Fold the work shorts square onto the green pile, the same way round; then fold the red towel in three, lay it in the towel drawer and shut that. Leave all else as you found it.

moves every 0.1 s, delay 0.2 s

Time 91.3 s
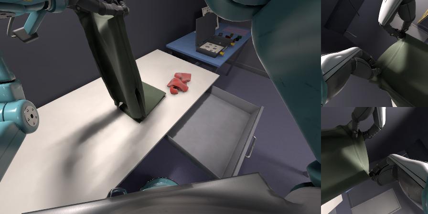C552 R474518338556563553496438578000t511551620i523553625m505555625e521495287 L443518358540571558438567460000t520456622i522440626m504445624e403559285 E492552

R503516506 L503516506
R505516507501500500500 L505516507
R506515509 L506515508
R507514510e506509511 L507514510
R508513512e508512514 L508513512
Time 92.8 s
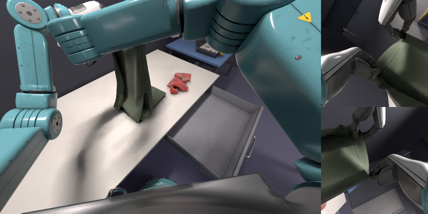C552 R486540355557562554496437578000t511551620i523553625m505555625e531512303 L455540376540570559438568461000t520456622i522440626m504445624e414569287 E492552

R510511513501500500500e509512508 L509511514
R509511513e509515508 L509510513501500499500e505498503
R508512513501500499500e508514508 L509511513e502497502
R509512514 L508512513e502497502
R509512513501500499500 L509512513501500499500e503497502
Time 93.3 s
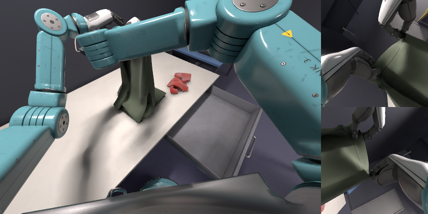C552 R490546362557561555496436577000t511551620i523553625m505555625e535519307 L460546383541569560439569462000t520456622i522440626m504445624e417568288 E492552

R509512512501500499500e508512506 L509512513502500499500e503497502
R509512512502500499500e509516506 L508512513502500499500e505498502
R509513513502500499500e507514505 L508513512502500499500
R509513513502500499500e505511504 L508513512502500499500
R508513511502500499500e505506502 L508512511502500499500
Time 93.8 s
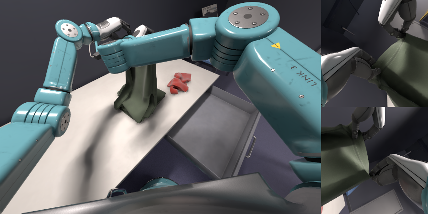C552 R495552369558559556494434575000t511551620i523553625m505555625e539525310 L464552390542567561440571463000t520456622i522440626m504445624e420567290 E492552

R507512510e503502501 L507511510502500499500
R506509508501500499500 L505508508
R504507506501500499500 L504507506501499499500
L502503503
hold
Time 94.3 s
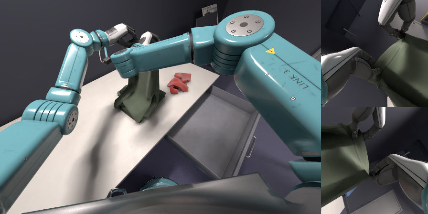C552 R498558374559556558493432573000t511551620i523553625m504555625e540527311 L468557395543565563441573465000t520456622i522440626m504445624e425567291 E492552

hold
L500500500
hold
hold
hold
R500500499
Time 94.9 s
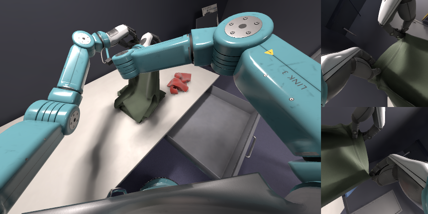C552 R498558374559556558493432573000t511551620i523553625m505555625e540528311 L468558395543564564442573465000t520456622i522440626m504445624e425567291 E492552

L499499500
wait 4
R498497498 L498496497
R496493496500499500500 L496493495
R494489493 L493489492499499500500
R493486491499498500500e501498500 L492486491499499501500
R491484490499498501500 L490484490499498501500
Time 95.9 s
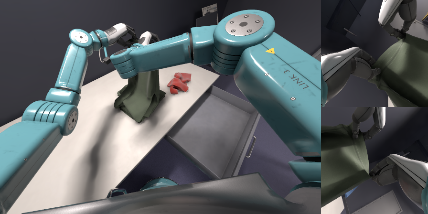C552 R497555372559556558492432573000t511551620i523553625m505555625e540526310 L466555393542565564442573464000t520456622i522440626m504445624e423568290 E492552

R491484491499498501500e498496499 L489483489
R489483490e496493497 L488483488499498500500
R489483490499499500500e495494497 L488483488
R489483490499498501500e495492497 L488483488499498501500
R490484491499498501500e494486495 L488484489
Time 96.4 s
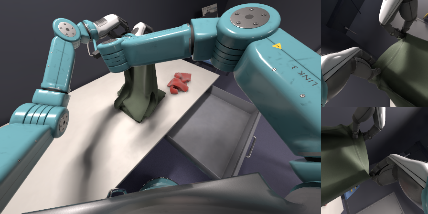C552 R492547367556558559491434574000t511551620i523553625m505555625e539524309 L460547387539566564442572461000t520456622i522440626m504445624e416567288 E492552

R490485491499498500500 L488485489499498501500
R489484491499498500500 L487483488
R489486491499498501500 L487485488499498500500
R489485492499498501500 L487484490499498500500
R489485492499498500500 L487484489499498500500
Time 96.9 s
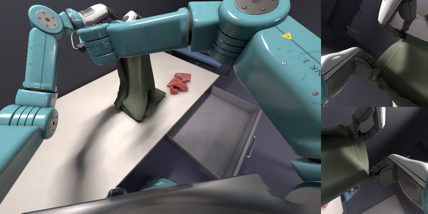C552 R486539363553560560489435575000t511551620i523553625m505555625e536518307 L454539382536568564443570458000t520456622i522440626m504445624e410566287 E492552

R489484491499497500500 L487484488499497501500
R488484491499497501500 L486484488499496501500
R487483492499496500500 L485483489499496500500
R486483493500496500500 L484482490500497500500
R486483493500496500500 L484483490500497500500
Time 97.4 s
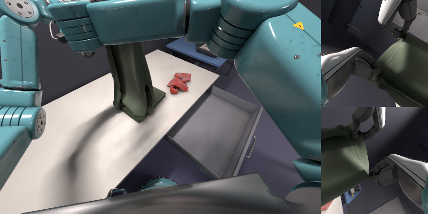C552 R479531359550561562485436576000t511551620i523553625m504555625e532513304 L447531376532569565445569454000t520456622i523440626m504445624e404563285 E492552

R486483494499497500500 L484483490499496500500
R486484494499497501500 L483484490499496500500
R485485495499496501500 L482485491500496501500
R485488496500496500500 L482487491500497501500
R485489497500496500500 L483489492499497500500
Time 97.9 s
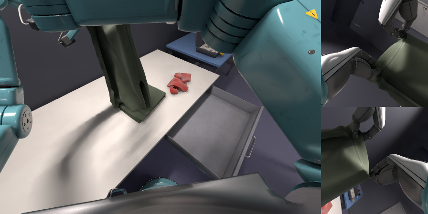C552 R472523356545563564481437575000t511551620i523553625m505555625e528509301 L438523371527570566448568449000t520456622i523440626m504445624e399559283 E492552

R484491497500496500500 L482492492499496500500
R484494498499496501500 L481494493499496500500
R483497499499496501500 L481497494499496500500
R481500503498495501500 L478499495498495501500
R477502505498494500500 L474501497498495501500
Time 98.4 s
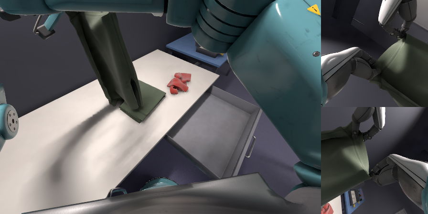C552 R463519355540564566476438575000t511551620i523553625m504555625e523508297 L428519367523571567451568445000t520457622i523440626m504445624e394557280 E492552

R476503507498494500500 L473502499498495501500
R477504508498494501500 L475504500498494501500
R484506507498495501500 L481506501498494501500
R491509503499496501500 L490508500498496500500
R499515500 L498515498499498500500
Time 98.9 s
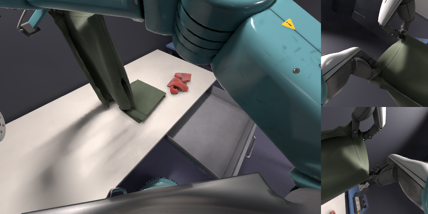C552 R452521358533567567470441574000t511551620i523553625m504555625e515511293 L416521367515574566455565438000t519457622i523440626m504444624e390556277 E492552

R505521497500499500500 L504521496
R509520496 L508520495
R511514494 L511514494
R515509492 L515508492
R519506490 L519506490
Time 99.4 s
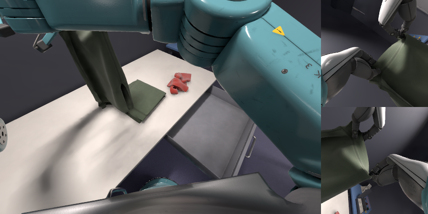C552 R454530357532567568468440574000t511551620i523553625m504555625e520513298 L417530365514574566457564437000t519457622i523440626m504444624e389563273 E492552

R522505490 L522505490
R524504490e525500512 L524504490
R524505491e522499510 L523505491
R522506492e520499508 L522506492
R521506492499502500500e516499506 L521506493500502500500
